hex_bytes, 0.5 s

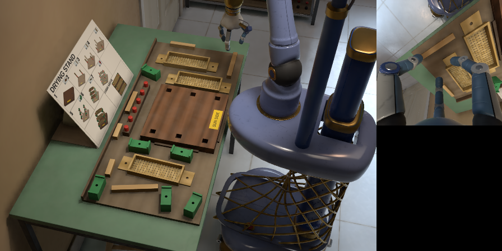R 174 1270 1632, 0 100 0, -98 0 -21, 60, tips 0 -45 147, 30 17 147, -30 17 147. Base. Camera 1420, 0 74 68, 100 0 0

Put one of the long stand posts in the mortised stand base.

884800AED7F3805C3EBA88008768017FB80A80080580A800800800800
